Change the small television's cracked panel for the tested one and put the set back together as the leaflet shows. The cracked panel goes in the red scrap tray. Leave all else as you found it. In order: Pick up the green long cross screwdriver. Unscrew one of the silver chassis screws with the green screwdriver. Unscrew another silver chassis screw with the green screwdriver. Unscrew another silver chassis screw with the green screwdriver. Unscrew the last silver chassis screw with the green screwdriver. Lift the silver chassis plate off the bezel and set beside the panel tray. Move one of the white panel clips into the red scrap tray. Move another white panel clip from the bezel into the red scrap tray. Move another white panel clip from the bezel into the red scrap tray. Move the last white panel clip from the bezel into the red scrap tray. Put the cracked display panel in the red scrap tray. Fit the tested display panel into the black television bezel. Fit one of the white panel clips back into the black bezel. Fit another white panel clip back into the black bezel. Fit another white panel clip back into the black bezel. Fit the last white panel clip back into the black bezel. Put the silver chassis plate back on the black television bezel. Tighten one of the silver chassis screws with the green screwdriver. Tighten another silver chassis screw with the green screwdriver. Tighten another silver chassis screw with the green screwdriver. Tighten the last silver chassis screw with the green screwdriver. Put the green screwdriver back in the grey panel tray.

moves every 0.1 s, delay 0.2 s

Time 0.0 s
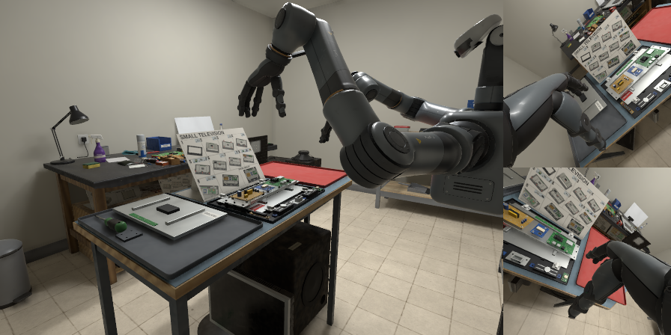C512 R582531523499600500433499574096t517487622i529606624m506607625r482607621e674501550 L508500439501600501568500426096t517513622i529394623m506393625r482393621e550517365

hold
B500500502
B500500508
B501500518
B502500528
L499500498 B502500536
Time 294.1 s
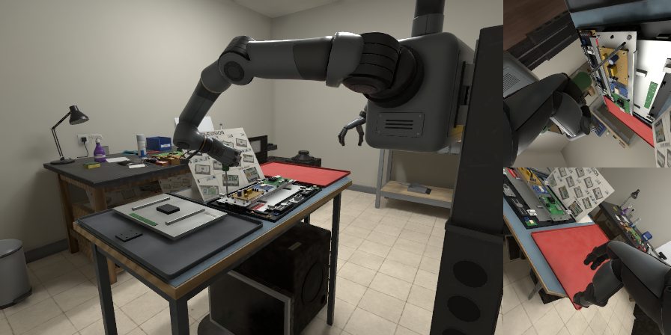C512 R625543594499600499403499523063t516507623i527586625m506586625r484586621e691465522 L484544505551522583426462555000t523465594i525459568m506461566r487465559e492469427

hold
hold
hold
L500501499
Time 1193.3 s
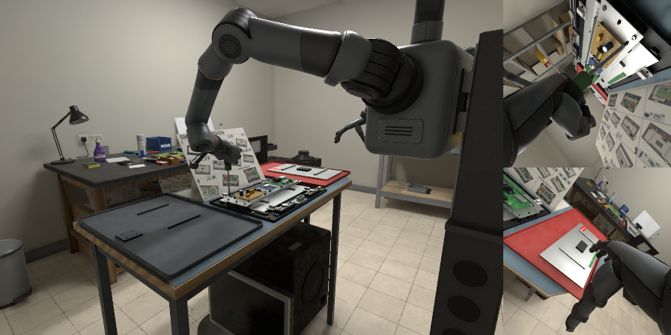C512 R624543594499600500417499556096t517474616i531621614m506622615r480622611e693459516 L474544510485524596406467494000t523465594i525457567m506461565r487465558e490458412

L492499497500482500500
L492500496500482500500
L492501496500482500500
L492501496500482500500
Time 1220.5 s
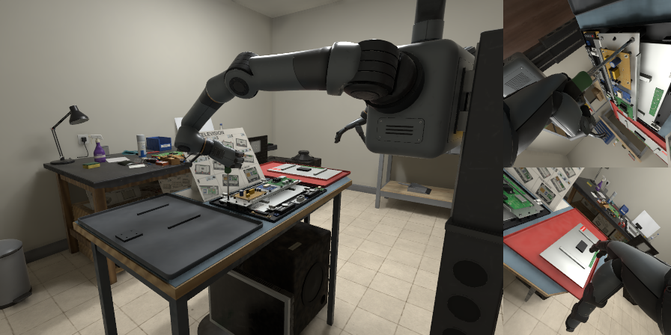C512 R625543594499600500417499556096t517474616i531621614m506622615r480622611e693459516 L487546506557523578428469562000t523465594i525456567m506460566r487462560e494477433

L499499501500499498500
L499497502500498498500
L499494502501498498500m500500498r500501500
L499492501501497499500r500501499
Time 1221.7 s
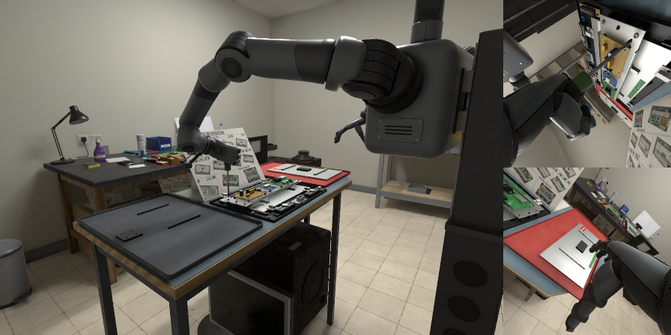C512 R624543594499600500417499556096t517474616i531621614m506622615r480622611e693459516 L480544510524522595409471530000t523465594i525456567m506460566r487463559e491468422

L492499501500482500500
L491499499499482500500
L491499499499482500500
L491499499500482500500
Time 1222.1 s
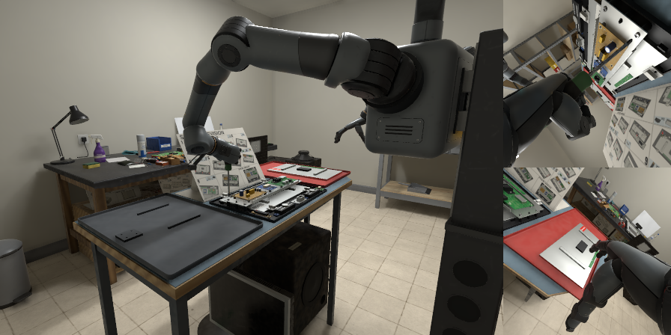C512 R624543594499600500417499556096t517474616i531621614m506622615r480622611e693459516 L476544511496522597404471503000t523465594i525456567m506460566r487463559e489462414

L492500498500482500500
L492500497500482500500
L492500497500482500500
L492500496500482500500
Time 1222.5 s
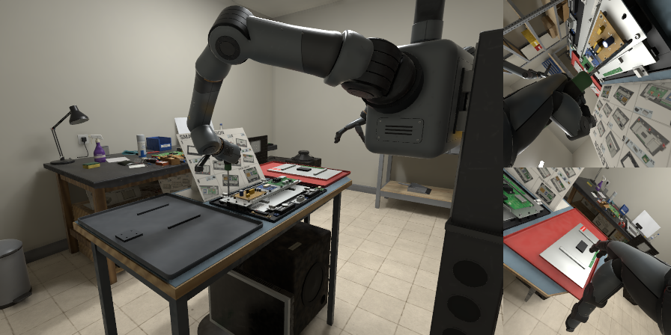C512 R624543594499600500417499556096t517474616i531621614m506622615r480622611e693459516 L471544510469523592407471477000t523465594i525456567m506460566r487463559e489460407

L492500496500482500500
L493500496500482500500
L493500495500481500500
L494500495501482500500
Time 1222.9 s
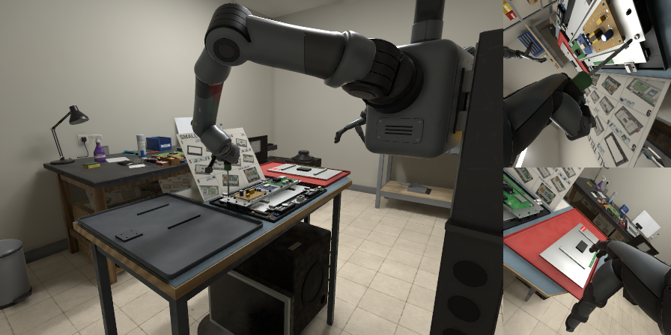C512 R624543594499600500417499556096t517474616i531621614m506622615r480622611e693459516 L466544508445523581417471452000t523465594i525456567m506460566r487463559e488461399

L495500494501485500500
L496499494500487500500e500522484
L496499495500489500500
L496500497500492501500
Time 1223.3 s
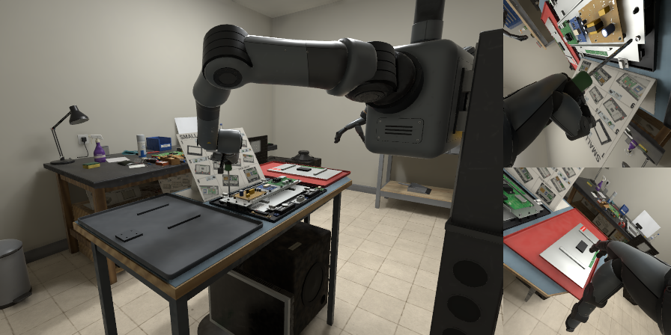C512 R624543594499600500417499556096t517474616i531621614m506622615r480622611e693459516 L463544505427523564432471433000t523465594i525456567m506460566r487463559e487474387

hold
hold
L500500500501500500500
L500500499
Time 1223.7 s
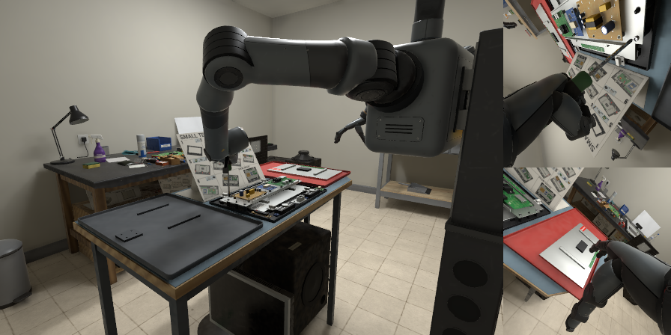C512 R624543595499600500417499556096t517474616i531621614m506622615r480622611e692458516 L462544504421523557439470427000t523465594i525456567m506460566r487463559e487475387

hold
hold
L499499499500494500500
L497500496500486499500
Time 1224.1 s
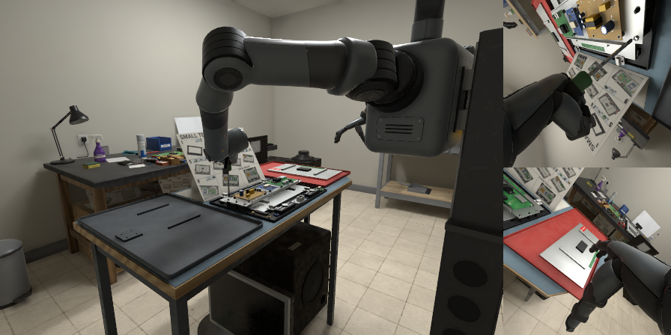C512 R624543594499600500417499556096t517474616i531621614m506622615r480622611e692458516 L462544503421522557439471427000t523465594i525456567m506460566r487463559e487475386

L495500494500482500500
L495500493499481500500
L496500492499481500500
L497500491500481500500
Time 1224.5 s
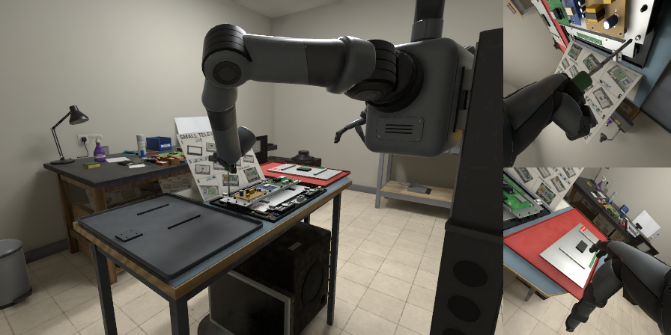C512 R624543594499600500417499556096t517474616i531621614m506622615r480622611e692458516 L460544501411523540454471416000t523465594i525456567m506460566r487463559e487473390

L497499490500481500500e500498517
L498499490500481500500
L499499491500481501500
L500499492500481500500
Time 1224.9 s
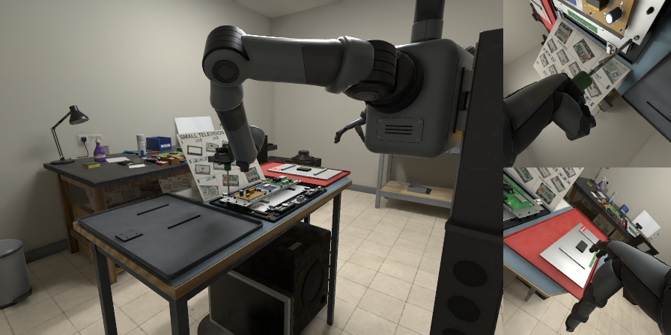C512 R624543594499600500417499556096t517474616i531621614m506622615r480622611e693459516 L458544496404523514479471406000t523465594i525456567m506460566r487463559e486472396

L500499492500481500500
L500499492500481500500
L501499492500481500500e502504522
L502498492500481500500
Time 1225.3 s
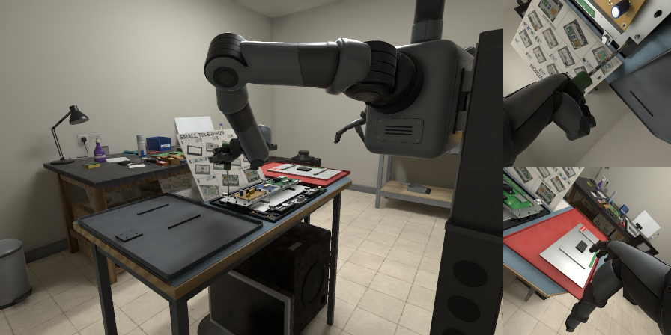C512 R624543594499600500417499556096t517474616i531621614m506622615r480622611e693459516 L457544491403523487506471404000t523465594i525456567m506460566r487463559e486474403

L503498492500481500500
L504500491500480500500
L504500492500481500500
L504501492500481500500
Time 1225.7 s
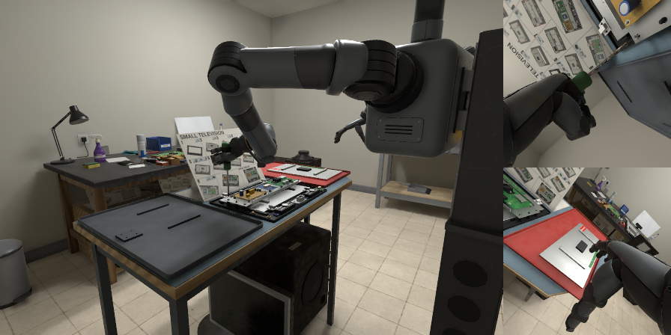C512 R624543594499600500417499556096t517474616i531621614m506622615r480622611e693459516 L459543486411523461532471410000t523465594i525456567m506460566r487463559e487476411

L504500492500481500500
L505499493500482500500e504507517
L505501494500482500500e505507519
Re499499500 L505502495500481500500
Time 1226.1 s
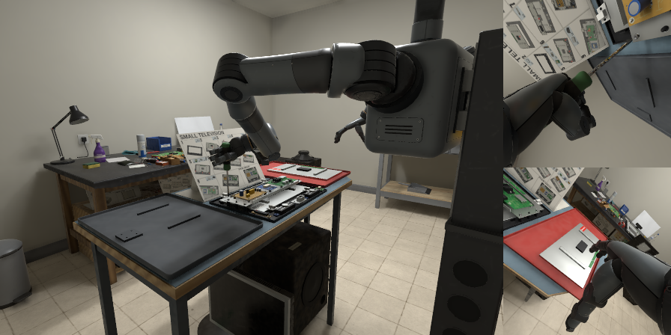C512 R624543594499600500417499556096t517474616i531621614m506622615r480622611e693459516 L461543481426523437557471423000t523465594i525456567m506460566r487463559e488480418

L505501496500484500500
L504501496500487500500
L503500496500490500500
L503499498500492500500e503500506
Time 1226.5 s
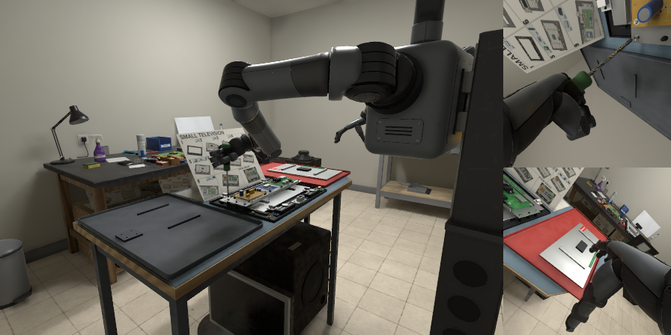C512 R624543594499600500417499556096t517474616i531621614m506622615r480622611e692459516 L464544479444522420574471440000t523465594i525456567m506460566r487463559e491484425

L502499499501495500500e502497504
hold
hold
hold
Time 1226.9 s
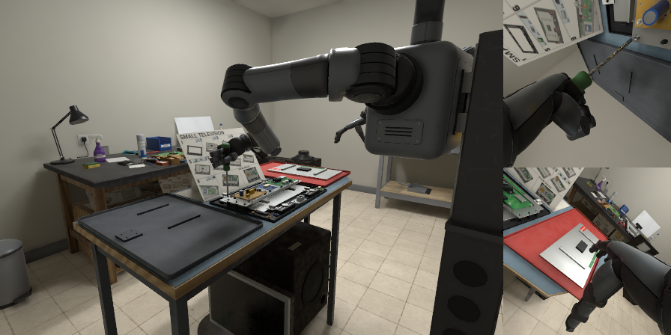C512 R624543594499600500417499556096t517474616i531621614m506622615r480622611e692459516 L465544478453523415580471447000t523465594i525456567m506460566r487463559e492485428

L501501499
L502501498499500501500e501496503
L502502498e502493506
L502502499500500501500e502493505
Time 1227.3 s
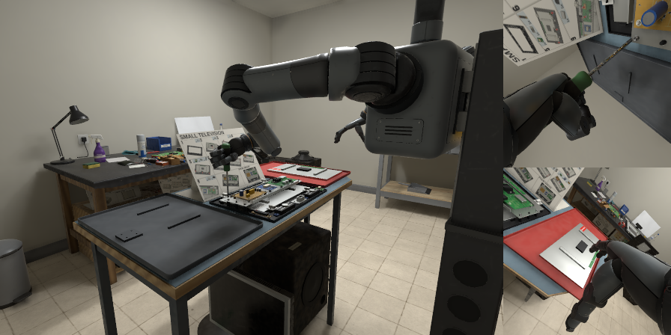C512 R624543594499600500417499556096t517474616i531621614m506622615r480622611e692459516 L466545477452523415580471448000t523465594i525456567m506460566r487463559e492485428

L501502499e501496504
L501503498e501495503
L501502499e501495504
L501502500e502494504
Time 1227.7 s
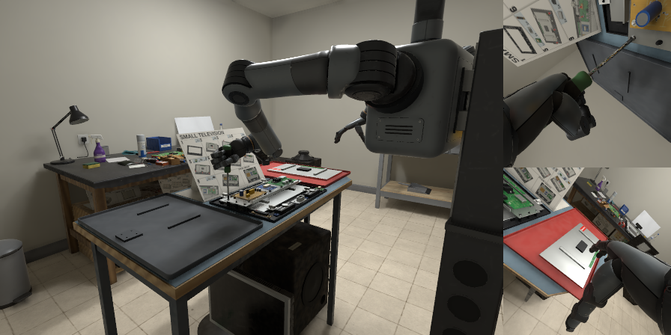C512 R624543594499600500417499556096t517474616i531621614m506622615r480622611e692458516 L466546477452521415581472448000t523465594i525456567m506460566r487463559e493482430

hold
L500501500
hold
hold
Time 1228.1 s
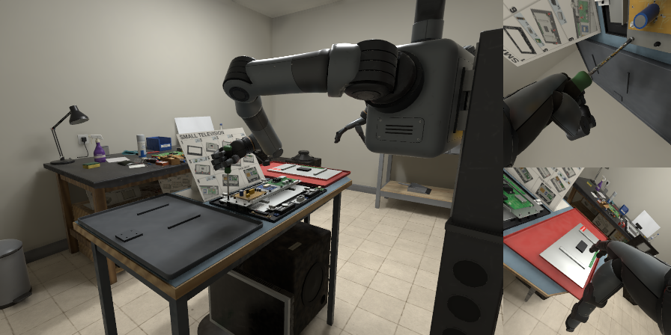C512 R624543594499600500417499556096t517474616i531621614m506622615r480622611e692458516 L467546477452522415580472448000t523465594i525456567m506460565r487463559e493480431

L500502500
L500503501499501500500e502496504
L499503501499503500500e502492504
L498503502499506500500e501491502
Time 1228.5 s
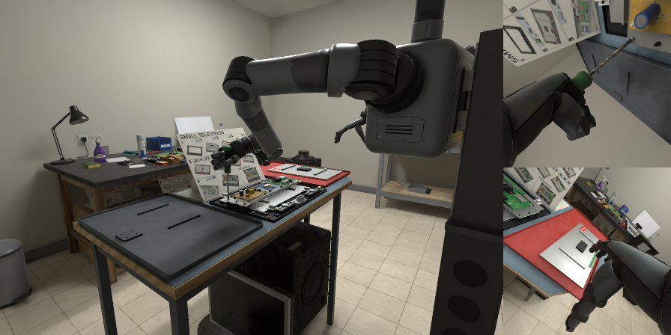C512 R624543594499600500417499556096t517474616i531621614m506622615r480622611e692458516 L466546477452522415580472447000t523465594i525456567m506460565r487463559e493480431

Re500500500 L496503502499508500500
L496503502499509500500
L496502502499510500500m500499499r500499501
L496502503499511501500m500498499r500498501e499492497
